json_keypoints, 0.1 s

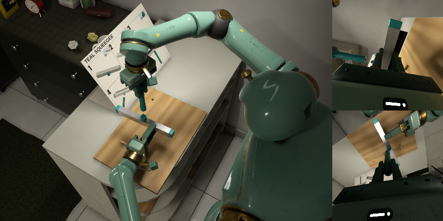R 520 -70 314, 1 0 -100, 26 97 0, 20. L 473 -46 144, 1 -100 0, 0 0 -100, 25. Base. Camera 131 428 1090, 29 -49 -82, -88 -48 -2
{"right": {"points": [519.2, -70.1, 433.8, 515.0, -89.6, 313.7, 525.3, -50.5, 313.8]}, "left": {"points": [472.4, 74.1, 144.9, 473.1, -45.8, 121.8, 473.0, -46.0, 167.0]}, "base": [0.0, 0.0, 0.000]}

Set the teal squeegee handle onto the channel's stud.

{"right": {"points": [517.4, -63.7, 432.1, 515.9, -73.0, 312.1, 519.8, -53.4, 312.1]}, "left": {"points": [472.3, 74.0, 145.2, 473.0, -46.0, 134.8, 472.9, -46.0, 154.8]}, "base": [0.2, 0.0, 0.000]}
